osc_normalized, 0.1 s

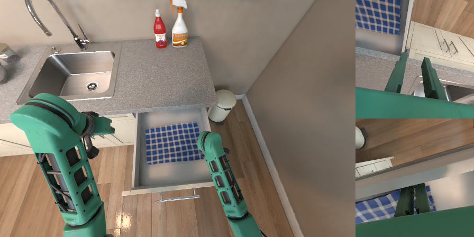R 401 -192 23, -1 -18 -98, -100 4 0, 6. L 472 243 299, 26 0 -97, 1 100 0, 30. Base. Head -6 63. Camera 263 -6 768, 45 -4 -89, -10 -100 0

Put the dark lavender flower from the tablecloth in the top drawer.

[0.010, 0.024, 0.022, 0.076, -0.001, 0.002, 0.93, 0.000, 0.000, 0.000, 0.000, 0.000, 0.000, 0.42, 0.000, 0.000, 0.000, 0.000, 0.000]
